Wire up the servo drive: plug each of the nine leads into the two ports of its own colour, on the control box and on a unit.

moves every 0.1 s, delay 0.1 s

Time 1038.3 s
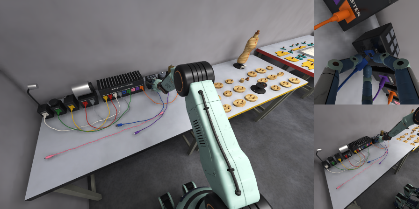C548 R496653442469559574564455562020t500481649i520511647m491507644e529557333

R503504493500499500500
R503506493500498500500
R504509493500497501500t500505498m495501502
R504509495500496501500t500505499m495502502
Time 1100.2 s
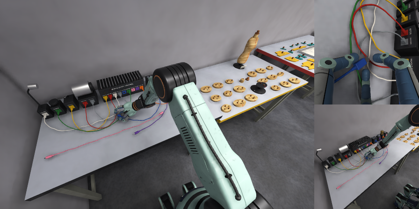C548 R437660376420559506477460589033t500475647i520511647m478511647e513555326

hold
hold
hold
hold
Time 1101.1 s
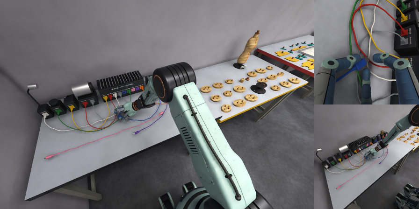C548 R437660376419559507478460589030t500477647i520511647m480511647e513554325

R502498496501504502500
R504499496501507503500
R505500497501509504500
R507501497501509504500
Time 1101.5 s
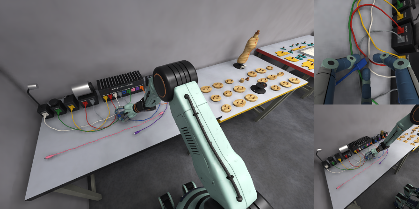C548 R439659375418555514487458590030t500477647i520511647m480511647e513552324

R508501496501509504500
R509501496501508504500
R509501497501508504500
R508502498501507503500
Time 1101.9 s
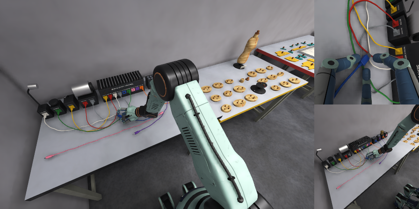C548 R442660374417550526501456590030t500477647i520511647m480511647e513551324

R506502498501505502500
R504502498500503502500
R502502498
hold
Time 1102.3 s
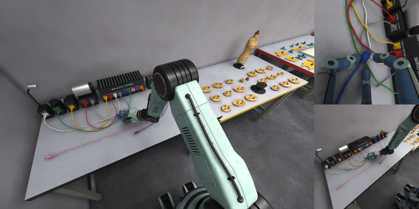C548 R445660373418547532509456589030t500477647i520511647m480511647e513551324

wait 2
Rt500509500i497498500m508496500
hold
Rm507496500
hold
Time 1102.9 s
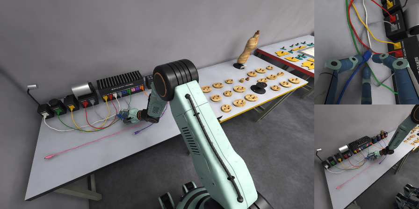C548 R445661373418547531509456589021t500484647i518510647m485509647e513551324

hold
hold
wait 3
R500502500
R499504500
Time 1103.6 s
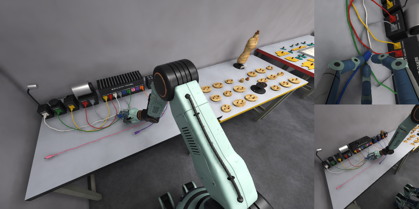C548 R445661373418547531509456589016t500486647i517509647m488507647e513551324

R499504500
R499504500
R500503500
R500502500
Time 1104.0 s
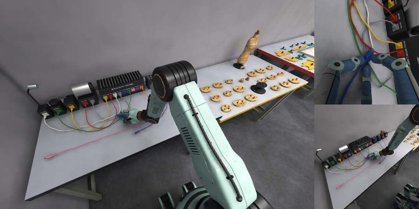C548 R444662373418547531509456589016t500486647i517509647m488507647e513552324

hold
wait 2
Rt500506500i490495500m505497500
hold
hold
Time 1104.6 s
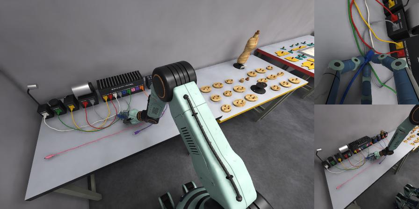C548 R444663373418547531509456589013t500487647i515509647m489506647e513553324

Rt500503499
hold
Rt500502499
Ri499499499
